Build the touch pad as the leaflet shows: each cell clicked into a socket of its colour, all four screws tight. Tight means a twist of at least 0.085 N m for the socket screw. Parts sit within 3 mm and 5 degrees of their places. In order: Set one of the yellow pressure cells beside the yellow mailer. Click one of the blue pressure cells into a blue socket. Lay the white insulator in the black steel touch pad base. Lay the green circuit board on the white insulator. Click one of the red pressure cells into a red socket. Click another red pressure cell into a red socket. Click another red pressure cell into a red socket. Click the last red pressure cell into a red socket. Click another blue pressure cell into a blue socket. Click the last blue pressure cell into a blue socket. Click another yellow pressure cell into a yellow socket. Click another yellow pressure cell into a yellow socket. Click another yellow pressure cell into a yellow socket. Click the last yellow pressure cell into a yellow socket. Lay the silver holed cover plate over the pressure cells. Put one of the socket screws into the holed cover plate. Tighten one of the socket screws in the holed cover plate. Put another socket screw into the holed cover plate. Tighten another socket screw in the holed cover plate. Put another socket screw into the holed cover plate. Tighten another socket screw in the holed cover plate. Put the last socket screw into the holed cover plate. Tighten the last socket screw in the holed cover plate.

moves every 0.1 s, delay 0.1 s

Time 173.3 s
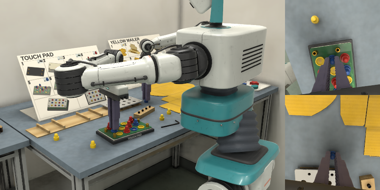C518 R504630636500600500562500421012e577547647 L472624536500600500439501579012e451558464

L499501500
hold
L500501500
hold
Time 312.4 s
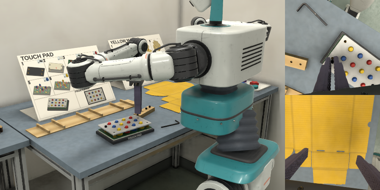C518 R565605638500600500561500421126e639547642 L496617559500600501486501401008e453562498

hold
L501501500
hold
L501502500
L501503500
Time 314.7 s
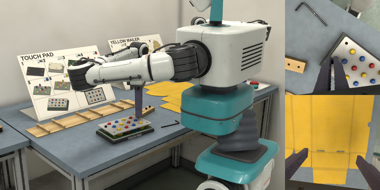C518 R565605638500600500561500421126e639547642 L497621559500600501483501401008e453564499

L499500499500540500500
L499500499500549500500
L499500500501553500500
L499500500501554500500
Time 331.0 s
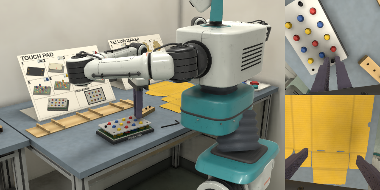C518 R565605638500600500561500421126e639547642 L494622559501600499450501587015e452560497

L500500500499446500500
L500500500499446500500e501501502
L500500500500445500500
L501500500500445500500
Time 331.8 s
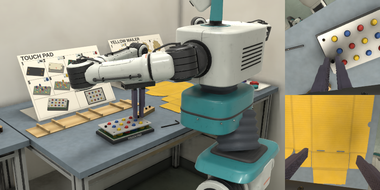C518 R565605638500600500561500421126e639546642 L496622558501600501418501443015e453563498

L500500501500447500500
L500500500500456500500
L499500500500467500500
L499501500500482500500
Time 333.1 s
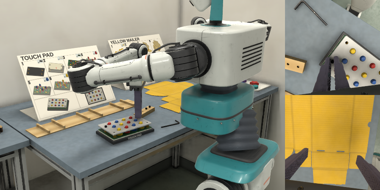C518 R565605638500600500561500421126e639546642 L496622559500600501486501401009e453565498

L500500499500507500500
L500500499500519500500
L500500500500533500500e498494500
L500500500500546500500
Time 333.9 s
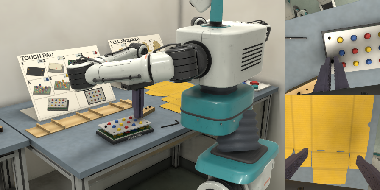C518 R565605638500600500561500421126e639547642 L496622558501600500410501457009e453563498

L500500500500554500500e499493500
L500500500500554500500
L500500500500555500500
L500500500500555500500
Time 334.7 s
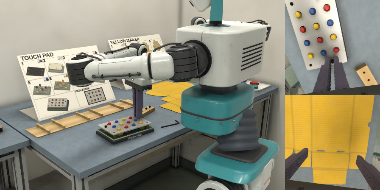C518 R565605638500600500561500421126e639547642 L494622559501600500455501589009e452560498

L501500500500555500500
L500500500500555500500
L500499499500554500500
L501499499500554500500
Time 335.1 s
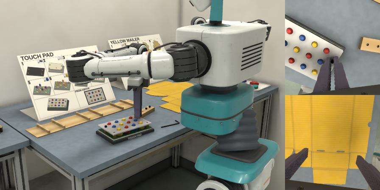C518 R565605638500600500561500421126e639547642 L494622560500600499545501589009e452558498

L501499499500549500500
L501499499500539500500e499495499
L501499499500526499507
hold
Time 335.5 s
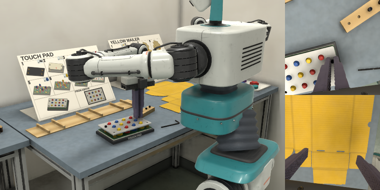C518 R565605638500600500561500421126e639546642 L495622561499600500588501547009e452557498

L501499499499502500500
hold
L500499499500500500500
hold
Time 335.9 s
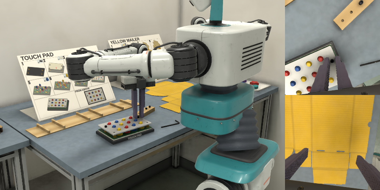C518 R565605638500600500561500421126e639546642 L495622560499600499593501537016e452556498

L500500500500493500500
L500500500500481500500
L500500500500467500500
L499501500500454500500
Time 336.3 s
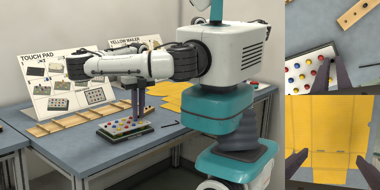C518 R565605638500600500561500421126e639546642 L495622560500600500587501549016e452557498

L500501501500448500500
L500500501500446500500e500500501
L500500500499445500500
L500500500499445500500
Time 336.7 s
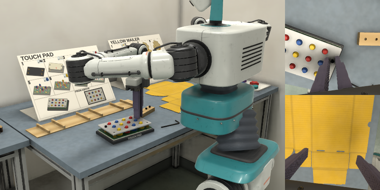C518 R565605638500600500561500421126e639547642 L494622560500600499520501598016e452558498

L501500500500446500500
L500500500500446500500
L499500500500445500500
L500500500500445500500e500501500
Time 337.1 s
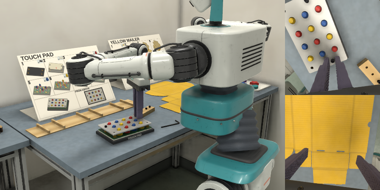C518 R565605638500600500561500421126e639547642 L494622559501600499442501581016e452560498

L500500500500446500500
L500500500499446500500
L500500500499445500500
L500500500500445500500
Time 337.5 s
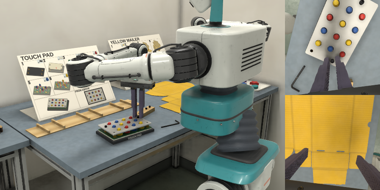C518 R565605638500600500561500421126e639547642 L495622558501600500401501512016e452562498

L500499500500445500500
L500500500500446500500e500502499
L500501500500446500500
L500500500500445500500
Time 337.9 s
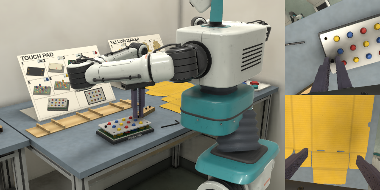C518 R565604638500600500561500421126e639547642 L496622559501600501424501435016e453563498

L500500500500451500500
L500500500500461500500
L500500500500475499500
L500500500500489500500
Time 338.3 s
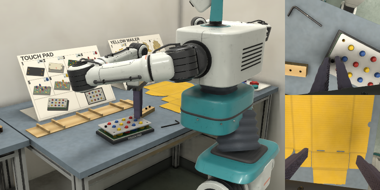C518 R565605638500600500561500421126e639547642 L496622559500600501476501403016e453565498

hold
L500500500500500500500
hold
L500500500500500500496
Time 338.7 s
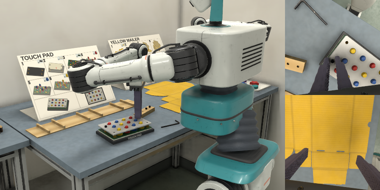C518 R565605638500600500561500421126e639547642 L496622559500600501486501401016e453565498

hold
L500501500500507500500
L500501500500519500500
L500500500500533500500e499494500
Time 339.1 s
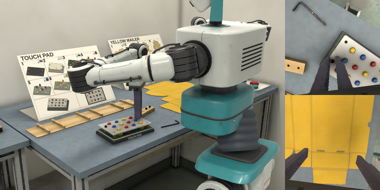C518 R565605638500600500561500421126e639547642 L496622559500600501473501404012e453565498

L500500500500545500497
L500500500500552500500
L500500500500554500497
L500500500500555500500
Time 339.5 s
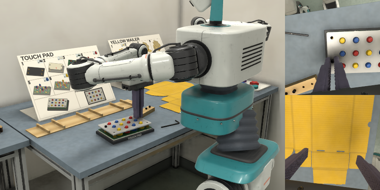C518 R565605638500600500561500421126e639547642 L496622559501600500415501447009e453563498

L500500500500555500500
L500500500500555500500e498493499
L500500500500554500500
L500500500500554500500
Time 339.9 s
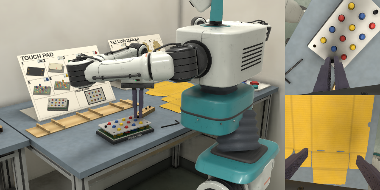C518 R565605638500600500561500421126e639547642 L495622558501600500402501518009e452561498

L500500500500555500500
L500500500500555500500
L500500500500554500500
L500500500501554500500e500494500
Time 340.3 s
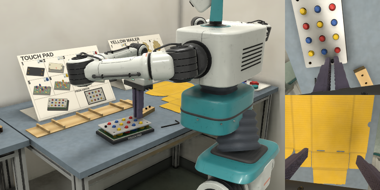C518 R565605638500600500561500421126e639547642 L494622559501600499455501589009e452560498

L500500501501555500500
L500500501500555500500
L500500500500554500500
L500500500500554500500
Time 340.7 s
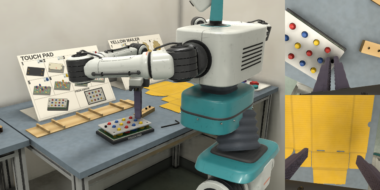C518 R565605638500600500561500421126e639547642 L494622560500600499526501597009e452558498

L500500500501555500500
L500500500501549500500e499495498
L500500500500539500500
L500500500500526500506
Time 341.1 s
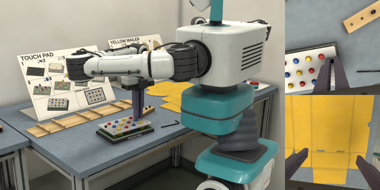C518 R565604638500600500561500421126e639546642 L495623560499600500589501547009e452556498

L500500500500511500500
hold
L500500500500500500500
hold
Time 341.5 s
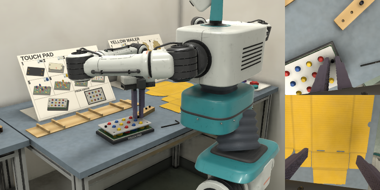C518 R565605638500600500561500421126e639547642 L495623560499600500593501537015e452556498

hold
L500500500500493500500
L500500500500481500500
L500500500500467500500
L500500500500455500500
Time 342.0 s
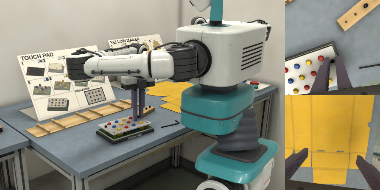C518 R565605638500600500561500421126e639547642 L495622560499600500584501555015e452557498

L500500500500448500500e500501500
L500500500500446500500
L500500500500445500500
L500501500500445500500
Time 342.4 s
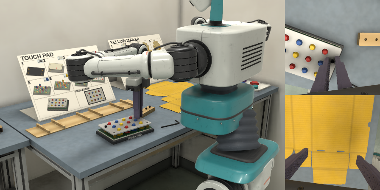C518 R565605638500600500561500421126e639547642 L494622560500600499531501595015e452558498

L500500500500446500500
L500500500499446500500e500501501
L501500500499445499500
L500500500500445500500
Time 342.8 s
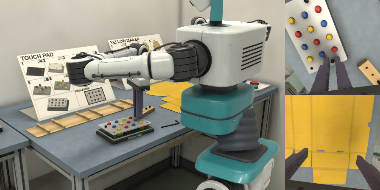C518 R565605638500600500561500421126e639547642 L494623559501600499442501581015e452560498

L499500500500446500500
L500500500500446500500
L500500500499445500500e500501500
L500500500499445500500
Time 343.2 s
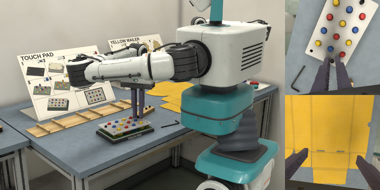C518 R565605638500600500561500421126e639546642 L495623558501600500401501512015e452561498

L500500500500445500500
L501500500500446500500
L500500500500446500500
L500500500500445500500e500503500
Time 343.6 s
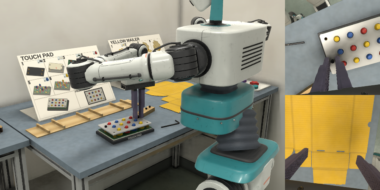C518 R565605638500600500561500421126e639546642 L496622559501600501418501443015e453563498

L500500500500451500500
L500500500500461500500
L500500500500475500500
L500500500500489500500
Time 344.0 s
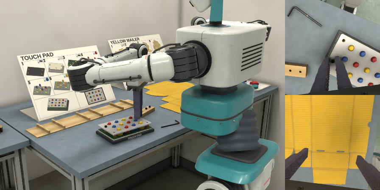C518 R565605638500600500561500421126e639547642 L496623559500600501481501402015e453565498

hold
hold
L500500500500500500496
hold
hold
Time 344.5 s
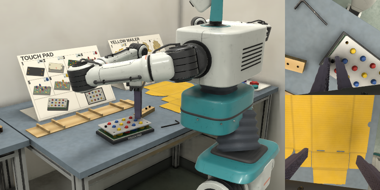C518 R565605638500600500561500421126e639547642 L496622559500600501486501401015e453565498

hold
L500500500500500500497
hold
L500500500500502500500
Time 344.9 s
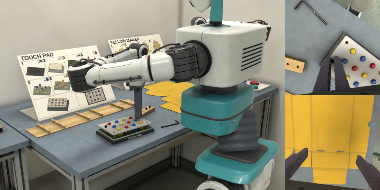C518 R565605638500600500561500421126e639547642 L496622559500600501486501401009e453565498

L500500500500513500500
L500500500500526500497
L500500500500540500500
L500501500500550500500
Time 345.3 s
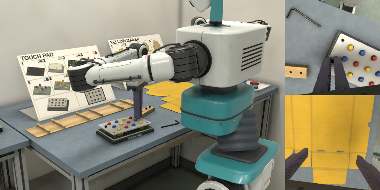C518 R565605638500600500561500421126e639547642 L496622559500600501451501413009e453564498

L500501500500553500500e499493500
L500501500500554500500
L500501500500555500500
L500501500500555500500
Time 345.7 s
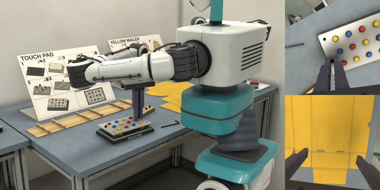C518 R565605638500600500561500421126e639547642 L495622558501600500406501466009e453562498

L500501500500554500500
L500501500500554500500
L500501500500555500500
L500501500500555500500e499494500
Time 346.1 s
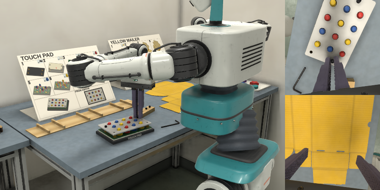C518 R565605638500600500561500421126e639547642 L494623559501600500417501556009e452561498

L500501500500554500500
L500501500500554500500
L500501500500555500500
L500501500500555500500
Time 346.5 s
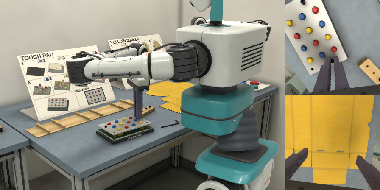C518 R565605638500600500561500421126e639547642 L494623559501600499474501597009e452559498

L500501500500555500500
L500501499500555500500e499495499
L500501499500554500500
L500501500500552500500
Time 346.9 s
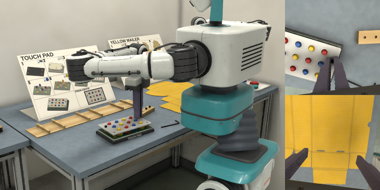C518 R565605638500600500561500421126e639547642 L494623560500600499554501584009e452557498

L500500500500544500500
L500500500500533499506
L500500500500519499500
hold
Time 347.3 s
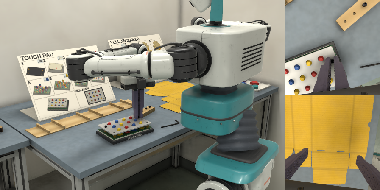C518 R565605638500600500561500421126e639547642 L495623561500600499593500538009e452557498

hold
L500500500500497500500
L500500500500487500500
L500500500500474501500
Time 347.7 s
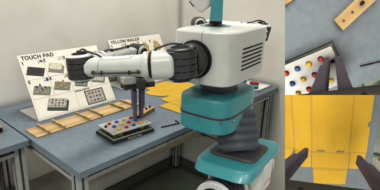C518 R565605638500600500561500421126e639547642 L495623560500600499589500545015e452557498

L500500500500460501500e500499501
L501500500500451500500
L501500500500447500500
L500500499500445500500
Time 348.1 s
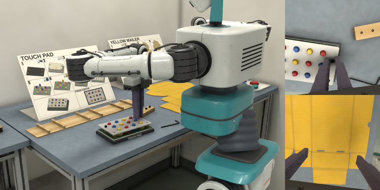C518 R565605638500600500561500421126e639547642 L494623560500600499540501592015e452558498

L500500500500445500500
L500500500500446500500e500501500
L501500500500446500500
L500500500499445500500
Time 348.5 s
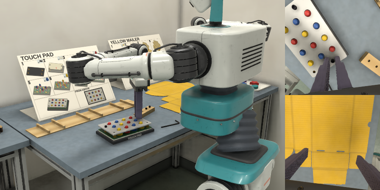C518 R565605638500600500561500421126e639547642 L494623559500600500469501595015e452559498

L500500500499445499500
L500500500500446500500
L500500500500446500500
L500500501500445500500e500501500
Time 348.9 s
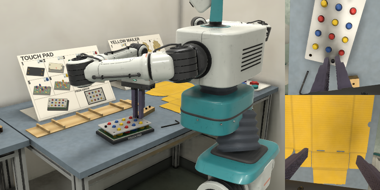C518 R565605638500600500561500421126e639547642 L495623558501600500405501532015e452561498

L499500500500445500500
L500500500500446500500
L500500499499446500500
L500500500499445500500
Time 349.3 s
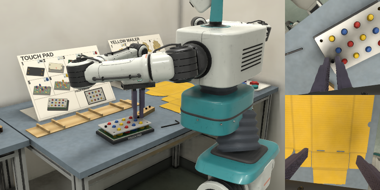C518 R565605638500600500561500421126e639547642 L496623558501600500412501452015e452562498

L500501500500445500500
L500501500500447500500e500503498
L500500500500456500500
L500500500500467500500
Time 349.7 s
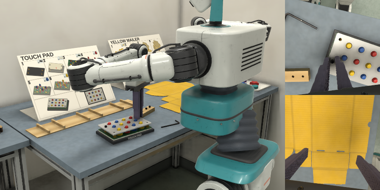C518 R565604638500600500561500421126e639547642 L496623559500600501464501407015e453564498

L500500500500482500500
hold
hold
L500500500500500500496
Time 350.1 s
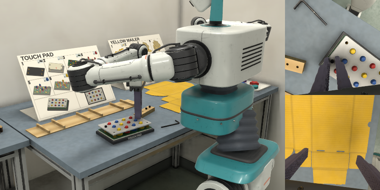C518 R565605638500600500561500421126e639547642 L496623559500600501486501401015e453565498

hold
hold
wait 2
L500500500500500500497
hold
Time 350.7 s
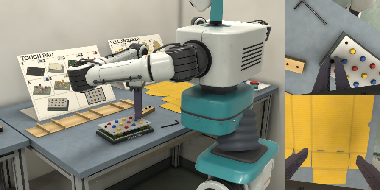C518 R565605638500600500561500421126e639547642 L496623559500600501486501401009e453565498

hold
L500500500500502500500
L500500500500513500497
L500500500500526500505
L500500500500539500500
